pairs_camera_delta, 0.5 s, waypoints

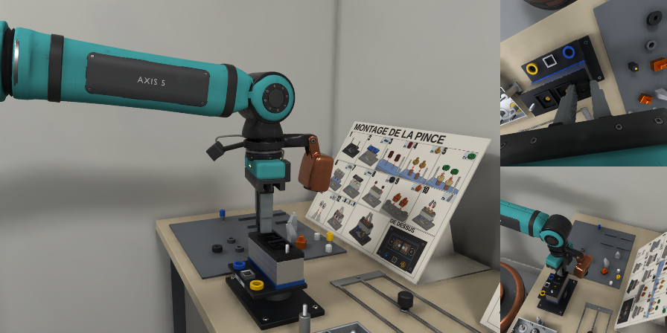R 24 102 733, 1 98 20, -20 -19 96, 21. Camera 364, -1 -98 -19

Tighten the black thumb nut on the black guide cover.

position x=+0 y=-1 z=+0 rotation rx=+0.4 ry=+67.7 rz=+13.5 grip=-21
